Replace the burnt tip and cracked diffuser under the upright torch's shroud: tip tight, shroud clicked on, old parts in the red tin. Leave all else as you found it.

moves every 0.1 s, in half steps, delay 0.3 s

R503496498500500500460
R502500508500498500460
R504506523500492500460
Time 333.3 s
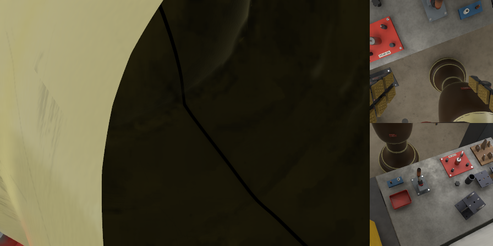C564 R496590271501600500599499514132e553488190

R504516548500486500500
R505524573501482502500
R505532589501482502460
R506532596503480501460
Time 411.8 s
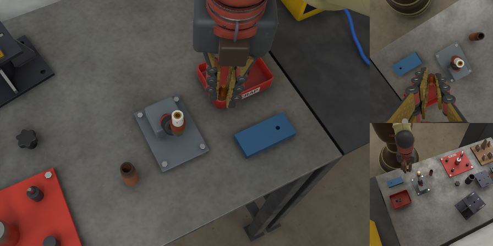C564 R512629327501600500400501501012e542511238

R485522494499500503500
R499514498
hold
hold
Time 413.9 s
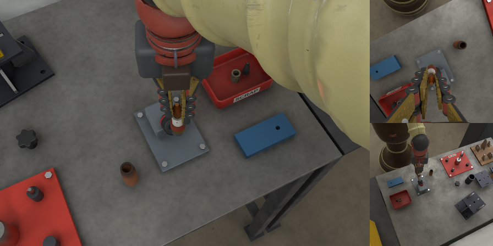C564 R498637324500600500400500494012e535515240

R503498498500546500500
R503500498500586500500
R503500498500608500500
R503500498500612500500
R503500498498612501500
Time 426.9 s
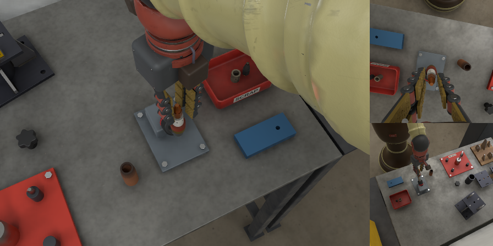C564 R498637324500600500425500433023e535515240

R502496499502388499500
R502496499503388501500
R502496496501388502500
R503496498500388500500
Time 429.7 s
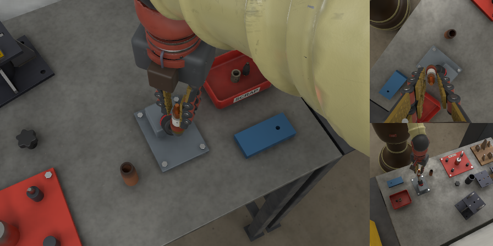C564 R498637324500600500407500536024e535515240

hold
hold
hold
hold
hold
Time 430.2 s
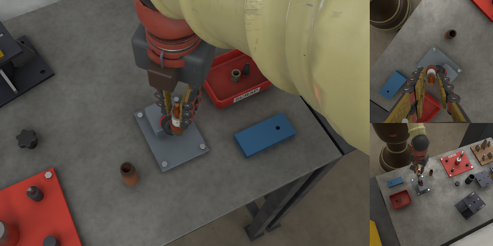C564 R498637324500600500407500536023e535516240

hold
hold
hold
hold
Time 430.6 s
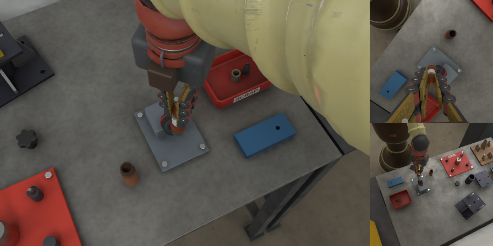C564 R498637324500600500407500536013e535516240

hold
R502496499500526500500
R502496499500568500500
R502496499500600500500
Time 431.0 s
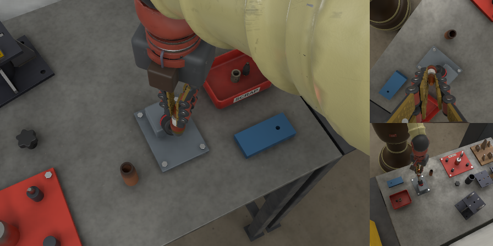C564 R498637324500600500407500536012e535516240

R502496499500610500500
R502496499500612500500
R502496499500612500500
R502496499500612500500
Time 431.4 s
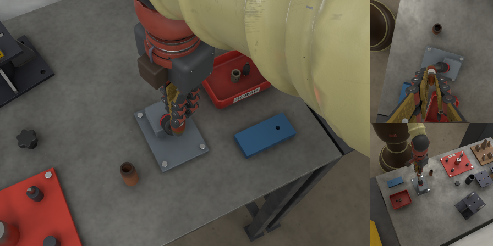C564 R498637324500600500436500577012e535516240

R502496499498612501500
R502496499498612501500
R502496499500612500500
R502496499500614500500
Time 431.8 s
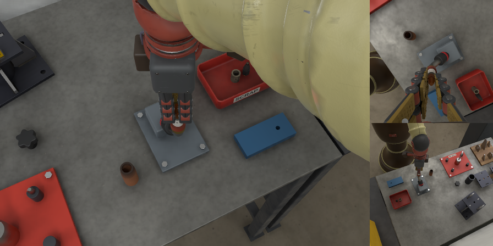C564 R498637324501600501511499599012e535515240

R502496499501614502500
R502496499501612502500
R502498499500612500500
R502498499498612501500
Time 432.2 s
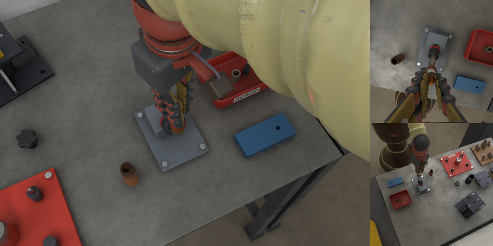C564 R498637324501600500580499561012e535516240

R502498499501612502500
R502498499501612502500
R502498499500612500500
R502498499498614501500
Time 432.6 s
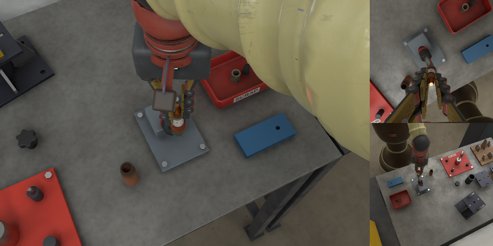C564 R498637324501600500599499485012e535516240

R502498499501614502500
R502498499500612500500
R502498499500612500500
R502498499500612500500
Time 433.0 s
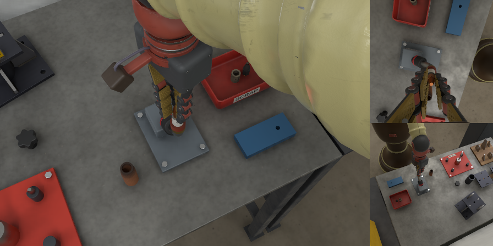C564 R498637324501600499557499418012e535516240

R502498499500612500500
R502498499500612500500
R502498499500612500500
R502498499500588500500
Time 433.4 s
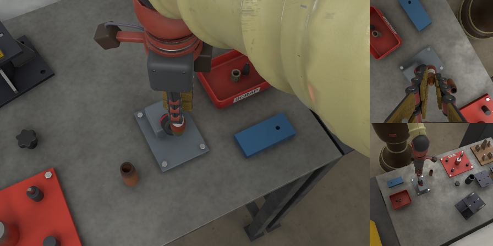C564 R498637324500600499481499402012e535516240

R502498499501546502500
hold
hold
R502498499500500500514
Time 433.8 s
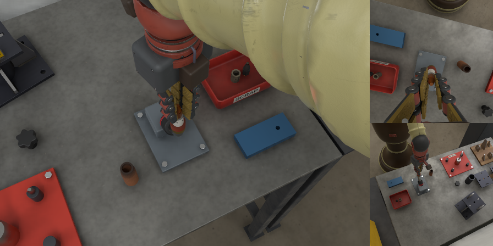C564 R498638324500600500423500436012e535516240

R502498499500500500511
hold
hold
hold
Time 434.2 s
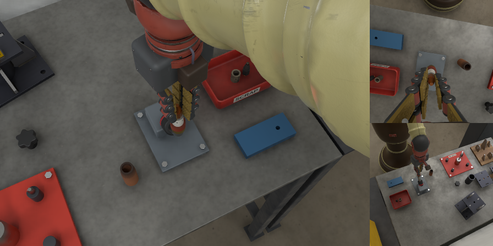C564 R498638324500600499421500438012e535516240

hold
R504494495501492502500
R503494498501454502500
R503496498500414500500
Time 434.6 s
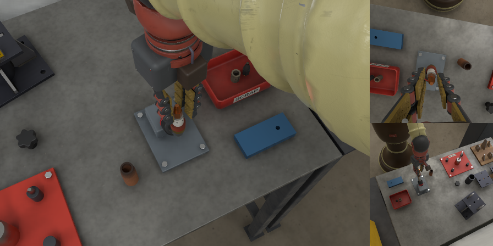C564 R497638324500600500422500438024e535516240

R502498499500392500500
R501498497500388500500
R503496498502388499500
R503496498502388499500
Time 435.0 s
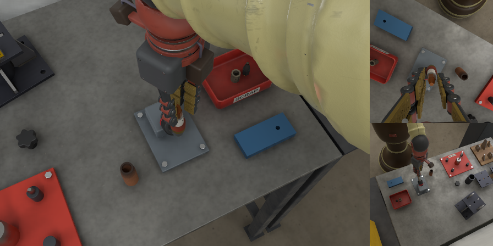C564 R498638324500600499452499412023e535516240

R502496496501388502500
R501496497501388502500
R503496498500388500500
R503496498502386499500
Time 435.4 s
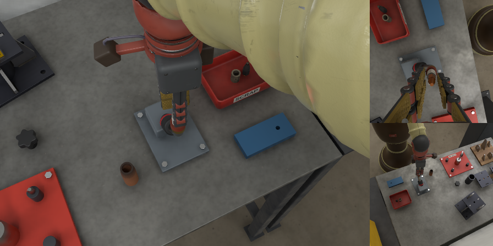C564 R498638324501600500530499405023e535516240

R502496499500388500500
R502496499500388500500
R503496498500388500500
R503498498503388501500
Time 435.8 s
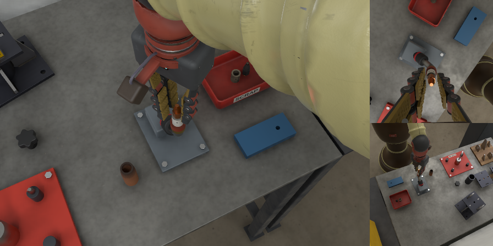C564 R498638324501600500590500456023e535516240

R502496496503388501500
R502496496500388500500
R502496499500388500500
R502498499500388500500
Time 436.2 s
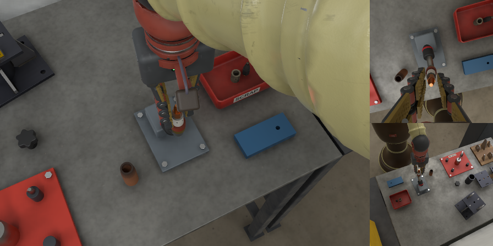C564 R498638324500600500594500534023e535516240

R502496499502388499500
R503496498502386499500
R502496496503386501500
R502496496501388502500
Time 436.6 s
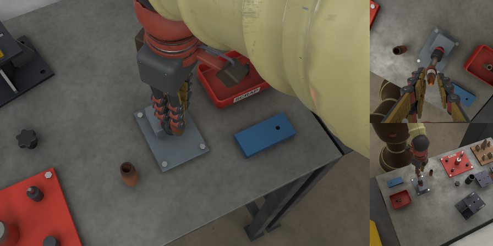C564 R498638324500600500541500591023e535516240

R502496499500388500500
R503496501502388499500
R502498499502388499500
R502496496500396500500
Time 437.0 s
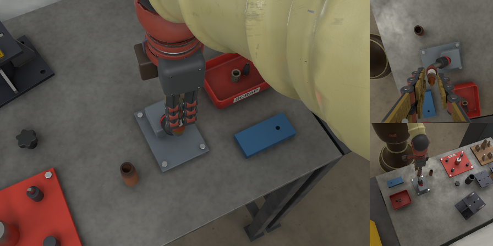C564 R498638324500600500462499592024e535515239

R502496496500432500500
hold
hold
hold
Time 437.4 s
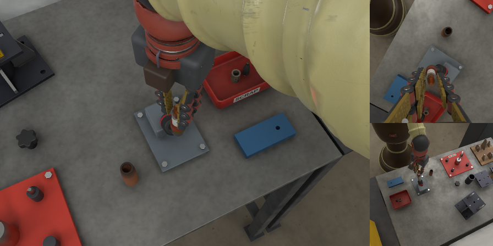C564 R498638324500600500409500541023e535516240

R502496499500500500484
hold
hold
hold
hold
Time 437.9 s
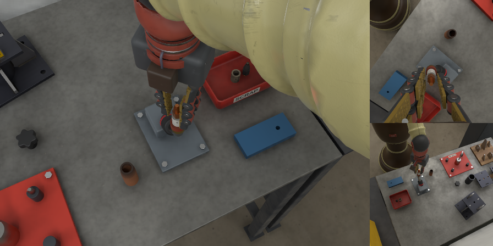C564 R498638324500600500407500537024e535516240

hold
hold
hold
hold
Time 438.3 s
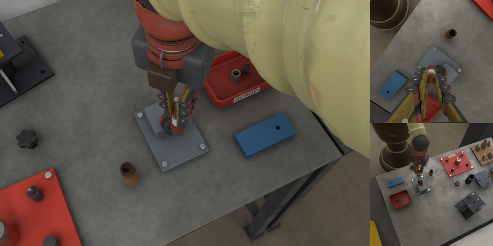C564 R498638324500600500407500537013e535516240

hold
R502496496501524502500
R502496496501566502500
R502496496500600500500
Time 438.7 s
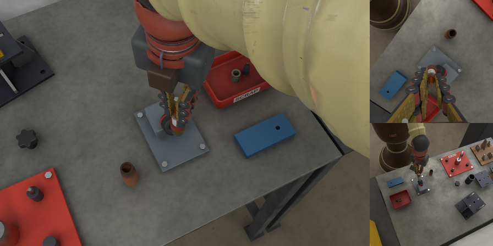C564 R498638324500600500407500537012e535516240

R501496497498610501500
R501496497498612501500
R502496499498612501500
R502496499500612500500
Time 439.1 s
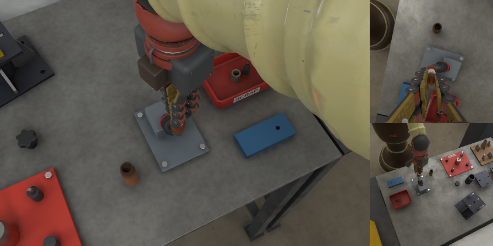C564 R498638324500600501436500577012e535516240

R502496499500612500500
R502496499499612503500
R502496499499614503500
R502496499500614500500
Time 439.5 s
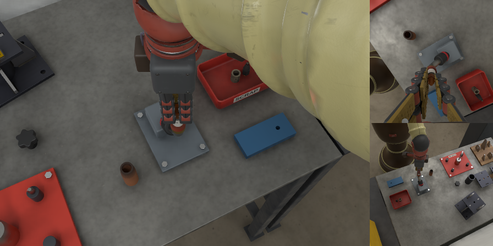C564 R498638324501600501511499599012e535516240

R502496499500612500500
R502496499501612502500
R502496499501612502500
R502496499498612501500
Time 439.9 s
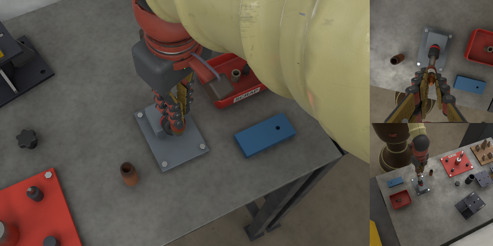C564 R498638324501600500579499561012e535516240

R502496499498612501500
R502496499501612502500
R502496499503612501500
R503496501500612500500
